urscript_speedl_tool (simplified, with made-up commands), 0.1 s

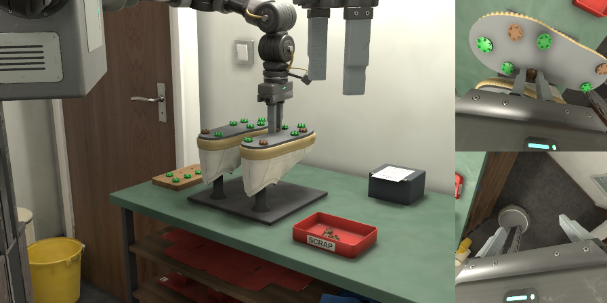R 117 69 561, 0 100 0, 13 0 -99, 110. L 123 296 1327, -1 100 0, -57 0 -82, 21. Camera 508, 0 26 96, 100 2 0

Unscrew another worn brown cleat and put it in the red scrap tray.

right: speedl(in_tool([0.000, 0.000, 0.000, 0.00, 0.00, 0.00]), a=5)
right: rq_move(0)
left: speedl(in_tool([0.001, 0.005, -0.056, 0.00, 0.04, -0.45]), a=5)
left: rq_move(254)
